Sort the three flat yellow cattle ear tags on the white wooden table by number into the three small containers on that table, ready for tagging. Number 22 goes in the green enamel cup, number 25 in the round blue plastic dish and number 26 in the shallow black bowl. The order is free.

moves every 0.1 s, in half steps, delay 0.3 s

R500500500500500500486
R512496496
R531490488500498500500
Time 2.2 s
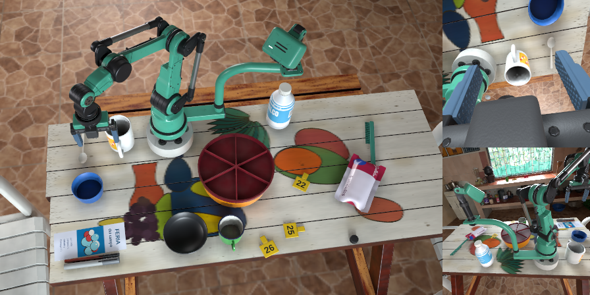C559 R437755403500600500401500486076

R557498475500496500500
R583516463500496500500
R599532458500494500500
R605542455499494498500
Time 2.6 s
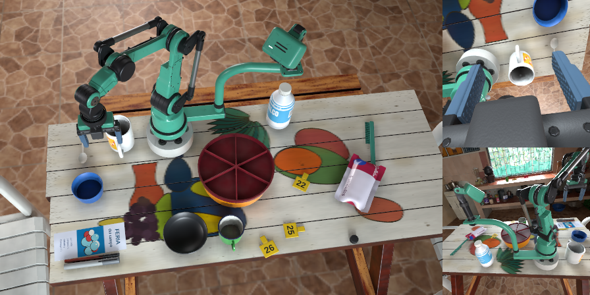C559 R447755399500600500401500485062

R608548456499494498500
R609550457500492497500
R609550457502490499500
R608550456500492500500
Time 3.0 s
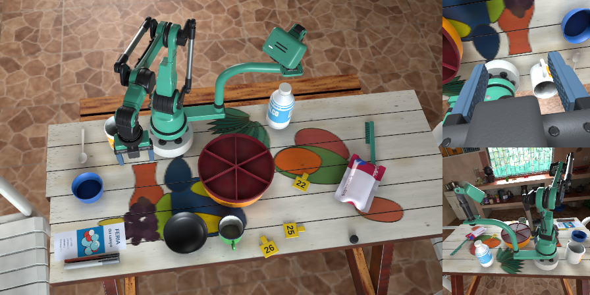C559 R470764390500600500402500480062

R608552456499492498500
R606552457499490498500
R608550456499490498500
R605550455499492498500
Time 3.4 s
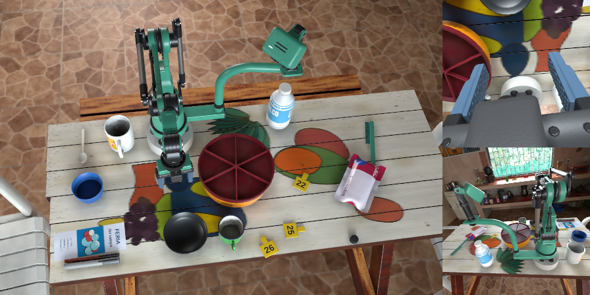C559 R493775381499600501404500473062

R605552455500492497500
R608552456500490497500
R605556455500490500500
R601560456500492500500
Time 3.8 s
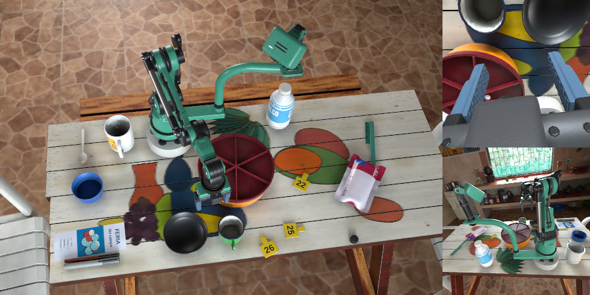C559 R514785373500600501405500468062

R597570459499494498500
R587578462499494498500
R572586469499492498500
R553590476
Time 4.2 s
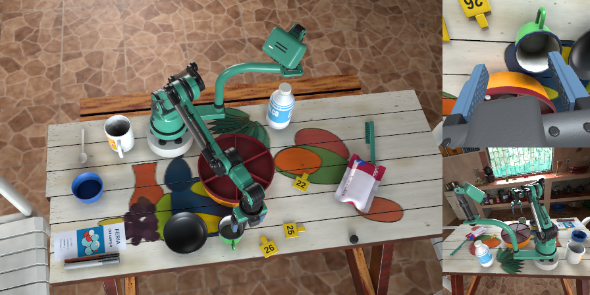C559 R538800363499600501408500461062

R532580485500496500500
R513560494
R502534499
R499514498
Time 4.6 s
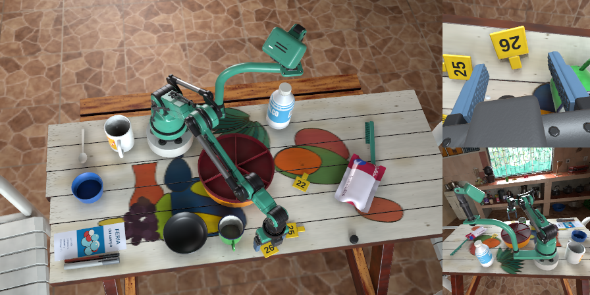C559 R548818359499600501409500458062

hold
hold
R501500502
R497504510500498500500
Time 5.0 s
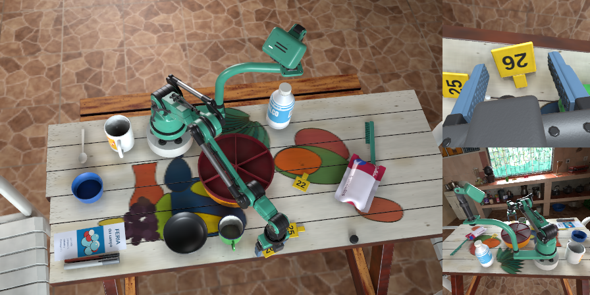C559 R548821359500600500409500458062

R494508515500496500500
R496510511
R500512503
R500512500
R500508500
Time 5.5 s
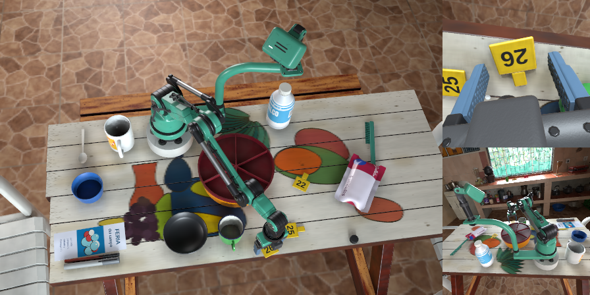C559 R547822361500600500410500456062

R500504500
hold
R500502500500498500460
R500502500500498500460
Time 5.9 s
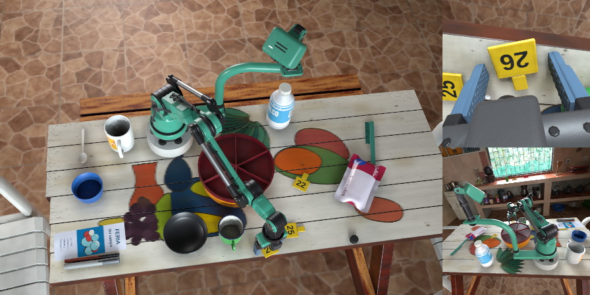C559 R547824361500600500410500456062

R500502500500500500460
R500502500500500500460
R500502500500500500490
R500502500500500500490
R500498500500500500490
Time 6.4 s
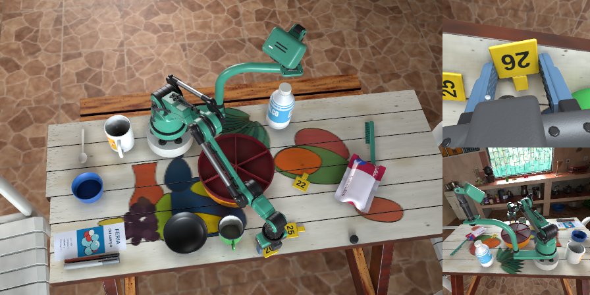C559 R547824361500600500410500456043

R500482500
R498462501500502500500
R494446502500504500500
R488440501500506500500
R484452500
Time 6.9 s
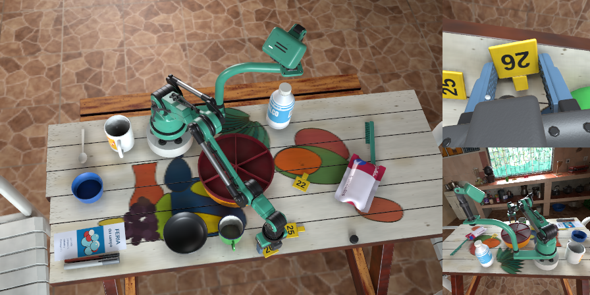C559 R547821361500600500410500456043

R483466501500504500500
R490484503
R498494501
hold
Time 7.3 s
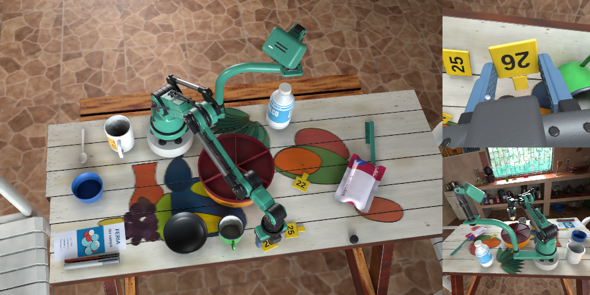C559 R544809361500600500409500459043

R500500500
R496498501
R481486502500504500500
R461472505500506500500
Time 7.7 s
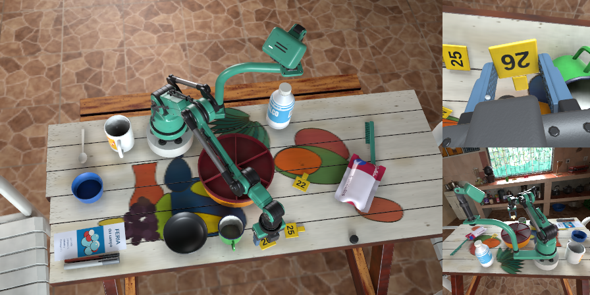C559 R544809361500600500409500459043

R431464509500510500500
R403466513500514500500
R386478514501518502500
R377492515501520502500
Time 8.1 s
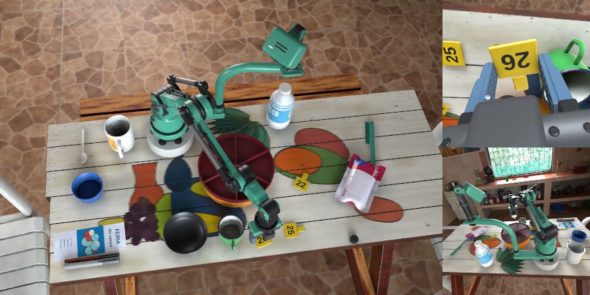C559 R537804362500600500407500462043

R374504515501518502500
R377516513501516502500
R390534513500514500500
R410550512498512501500
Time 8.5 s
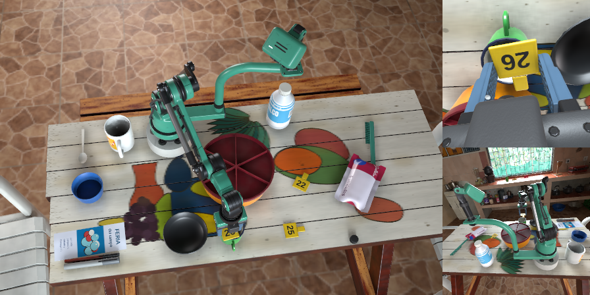C559 R509801365501600501403501477043

R447550506500508503500
R477544503501506502500
R493526501
hold
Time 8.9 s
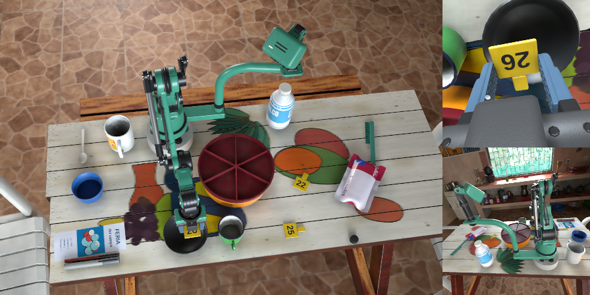C559 R491809367500600500401500485043

hold
hold
R503522500
R503544500
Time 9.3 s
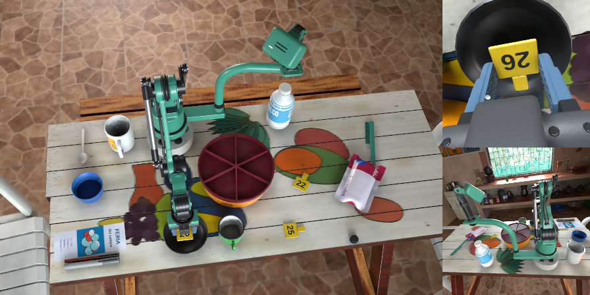C559 R489813368500600501401500487043

R503542500
R501528502500500500514
R500514500500500500508
hold
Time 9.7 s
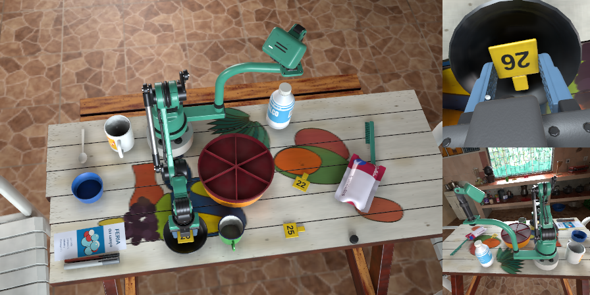C559 R490820368500600501401500487043

hold
R500502500
hold
hold
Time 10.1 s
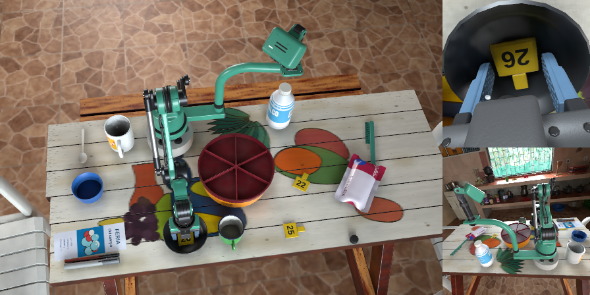C559 R490822368500600501401500487053

hold
hold
hold
hold
hold
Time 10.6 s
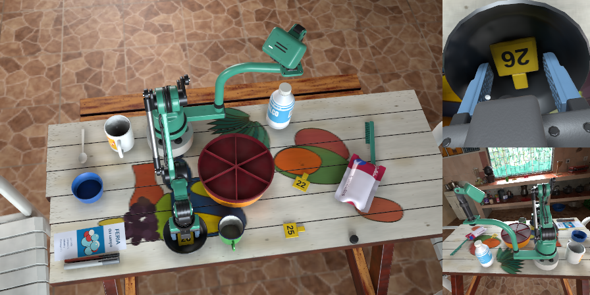C559 R490822368500600501401500487051

R500478500
R504452502
R519428511500504500500
R537416522500510500485
R565430538500516500500
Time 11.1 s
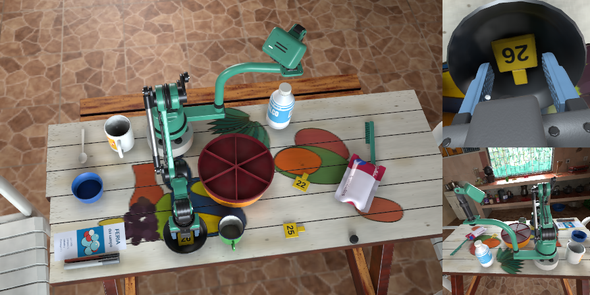C559 R491815368500600501401500487051

R592450549500520500500
R605472555499526498500
R611484560497530500500
R611492560496532501500
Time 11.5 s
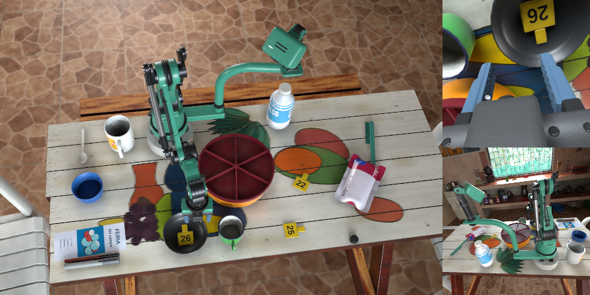C559 R504802375500600501400500498036

R614494561494534499500
R614496561494534499500
R611496560494532499500
R610498559496528501500
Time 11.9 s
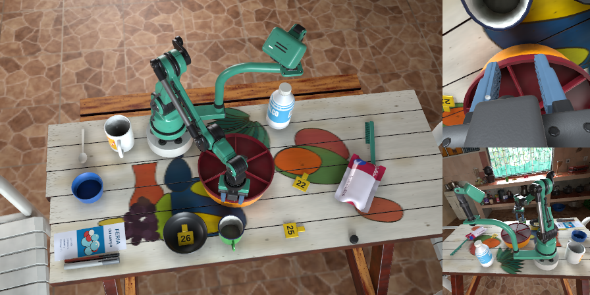C559 R527799388499600497402500521036

R608500560494524502500
R608506560494518502500
R607516561494512502500
R604536558496508501500
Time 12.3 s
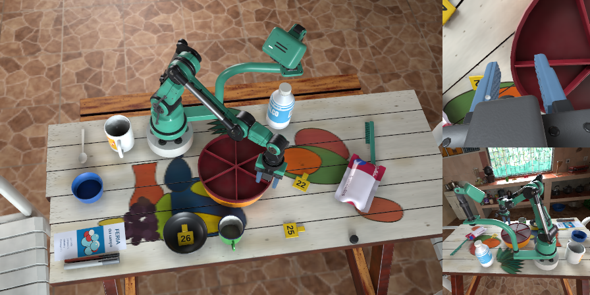C559 R551799402497600493409500541036

R594556551496502501500
R568572538496500501500
R544580524
R521568511
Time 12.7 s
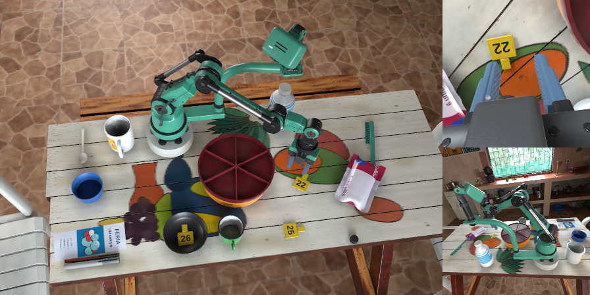C559 R574808415494599489411500546036

R508546504
R501524502
R500510500
hold
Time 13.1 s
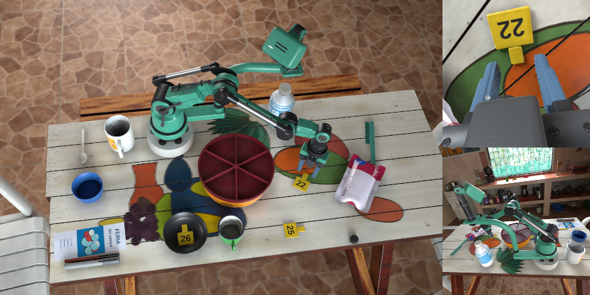C559 R579820417494599488412500547036

hold
R500508500
R500518500
R500516500500502500500
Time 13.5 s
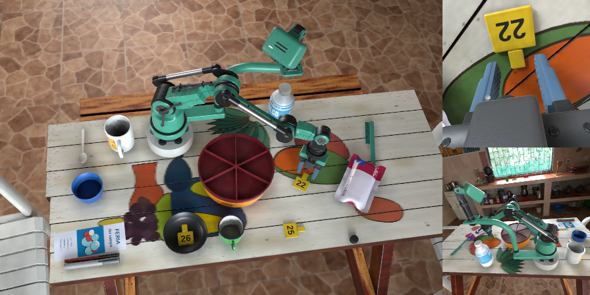C559 R579821417494599488412500547036

R500510500
hold
R500502500500500500464
hold
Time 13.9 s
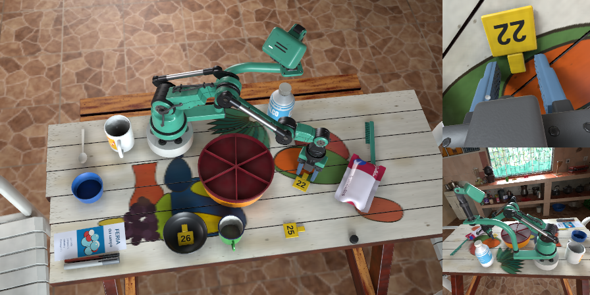C559 R579824417494599488412500547036

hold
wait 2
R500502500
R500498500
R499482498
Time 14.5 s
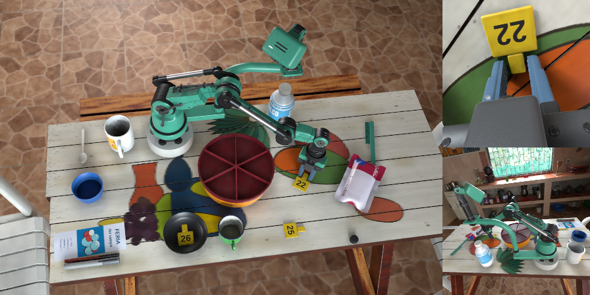C559 R579824417494599488412500547015

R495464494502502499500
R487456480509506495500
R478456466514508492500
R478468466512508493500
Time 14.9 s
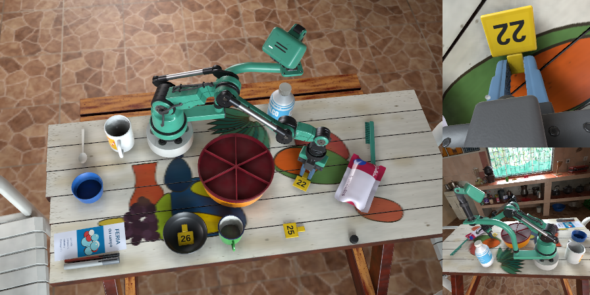C559 R578820416494599489412500548015

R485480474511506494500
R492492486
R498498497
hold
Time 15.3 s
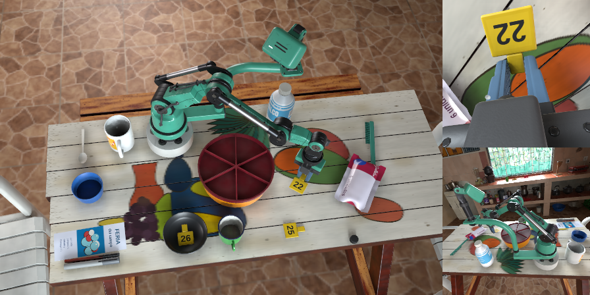C559 R574813410499600499415500553016

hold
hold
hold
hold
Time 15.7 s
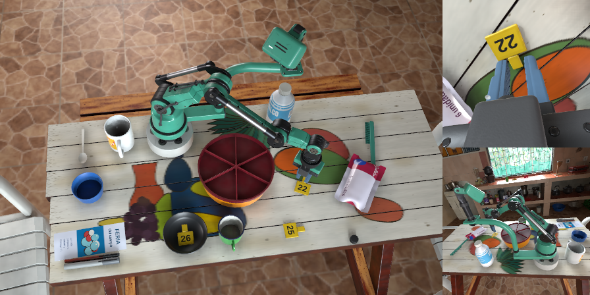C559 R574812409500600499415500553016

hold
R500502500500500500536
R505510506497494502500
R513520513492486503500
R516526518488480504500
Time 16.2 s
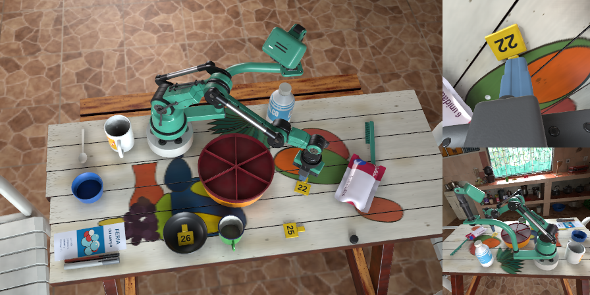C559 R574812409500600499415500553000

R516530518487478506500
R514526514489480506500
R510522510492486503500
hold
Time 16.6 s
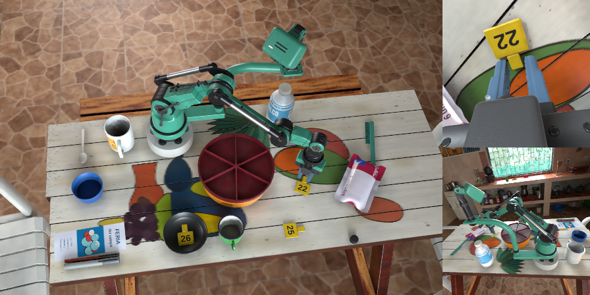C559 R577817412497600492410501543036

hold
R500500500
hold
R500502500
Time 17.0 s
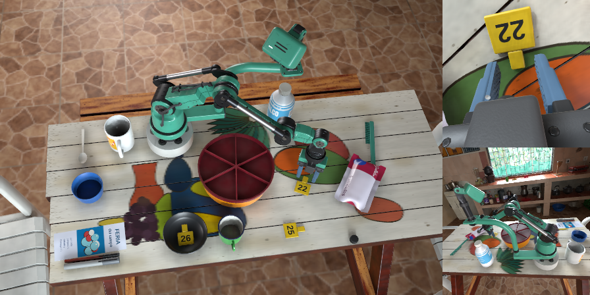C559 R578821414496599487406501535036

R500510500
R500518500
R500516500
R502508499
R502504499
hold
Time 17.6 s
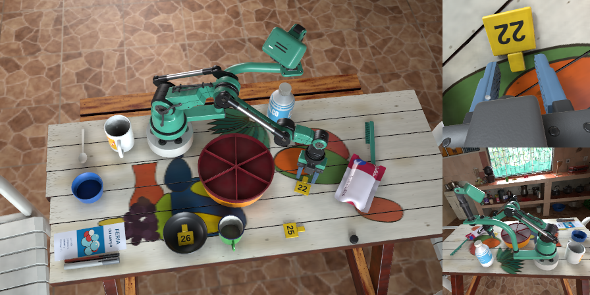C559 R578824414496599487406501535036

R500502500500500500464
hold
hold
hold
hold
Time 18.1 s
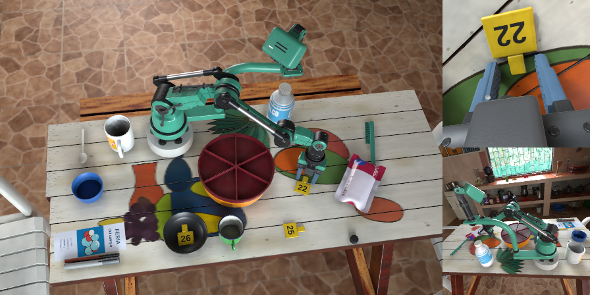C559 R578824414496599488406500535033

hold
R500500500
R499482498
R496464495503500500500
R488456481512500496500
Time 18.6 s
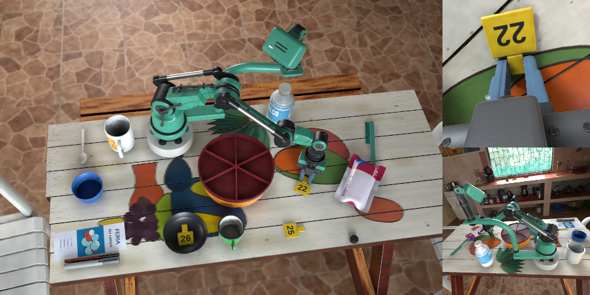C559 R578824414496599488406500535015

R480458468519500492500
R478468469518500494500
R483480478513500494500
R491492489508500497500
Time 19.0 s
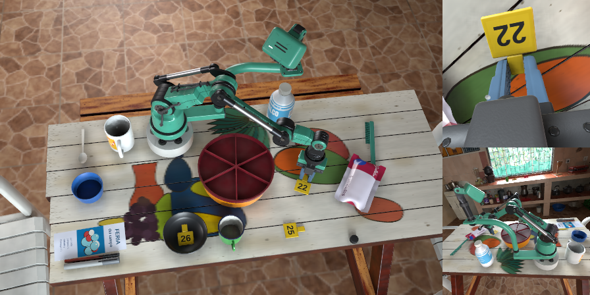C559 R575814409499600497406500535015

hold
hold
hold
R493492488509502495500
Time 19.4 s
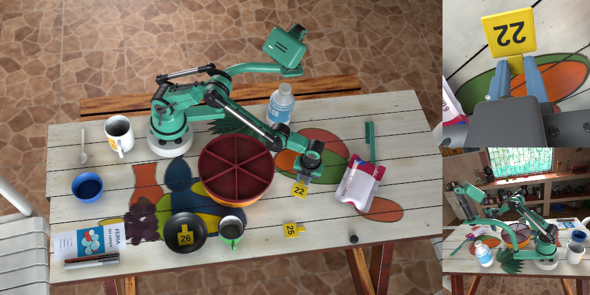C559 R574813407501600502406500535015

R484484477519506492500
R477476465533510487500
R468472454544512481500
R464468447550516476500
R463466443555520472500
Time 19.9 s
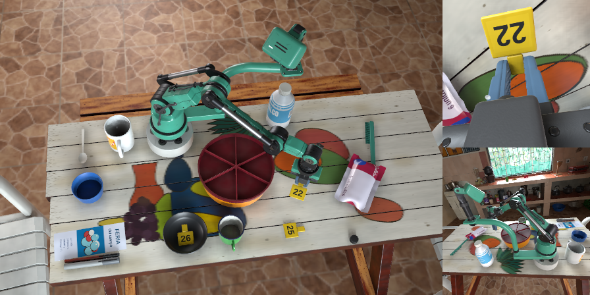C559 R571809402507598517408500539015

R453466443555522469500
R441464447552524466500
R424464453547528466500
R413466457536530472500
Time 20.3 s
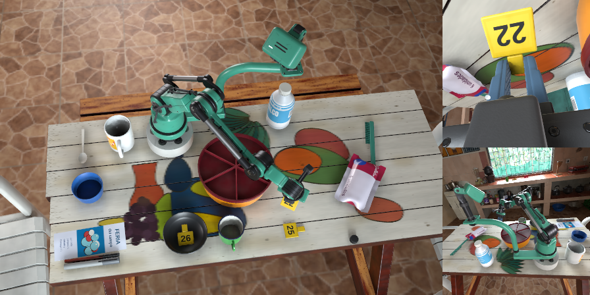C559 R562802390531581550415500552015

R404470459522530483500
R399476460508528494500
R406484462502522499500
R417494466501516502500
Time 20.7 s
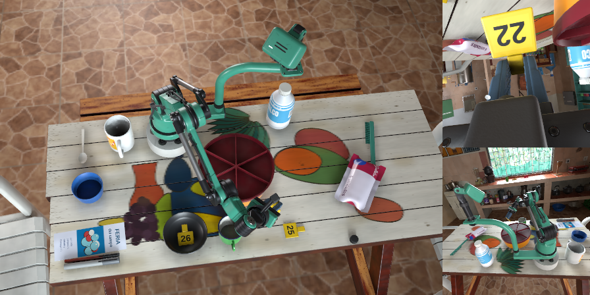C559 R546795381556557560427500568015

R443510476
R469520486498504501500
R488514494
R496506498
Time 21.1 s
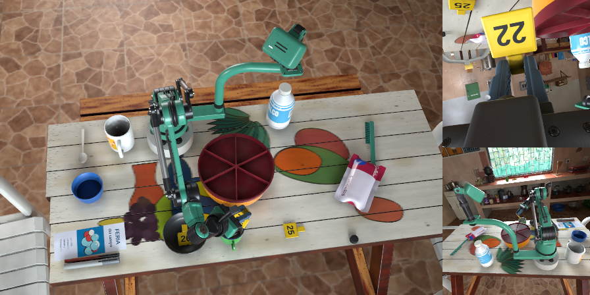C559 R526793372565555552438499578015

hold
hold
R502522499
R502546499
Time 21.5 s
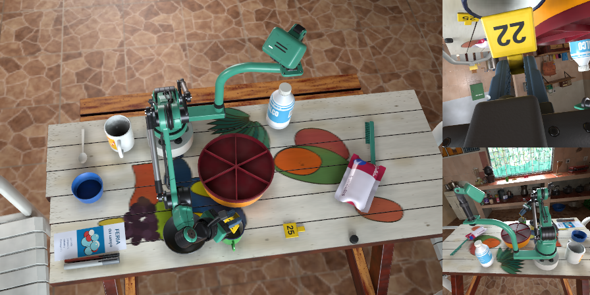C559 R524795372566556551439500579015

R500558500
R498558501
R498544501
R500530500500500500514
